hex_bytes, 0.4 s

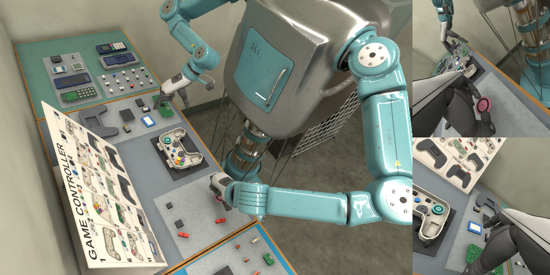R -22 687 718, 0 100 -1, -97 0 -23, 72, tips 15 -12 123, 15 105 124, 6 44 74. L 151 726 388, 0 100 0, 49 0 -87, 18, tips 17 -24 107, 17 -69 108, 6 -43 69. Base. Camera 756, 12 76 64, 99 -15 0

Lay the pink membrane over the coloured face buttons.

80080080080080080040080080080080080080080080080077F6687667AD81F7C7D90800800800800800800800800800800800800
